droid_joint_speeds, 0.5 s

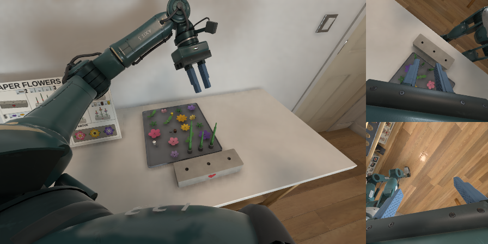R joints 121 1 82 107 58 87 70, 229 -541 1148, 0 0 -100, 0 -100 0, 110. L joints 82 38 -58 79 -68 104 -66, 489 156 1123, -23 -52 -82, -92 40 0, 32. Torso joints 423. Base. Head 26 44. Camera 103 36 1355, 65 31 -70, 44 -90 0

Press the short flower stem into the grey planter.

[0.00, 0.00, 0.00, 0.00, 0.00, 0.00, 0.00, 0.00, -0.33, -0.20, -0.23, -0.25, -0.33, -0.04, -0.92, 0.71, 0.000, 0.000, 0.000, 0.000, 0.00, 0.00]
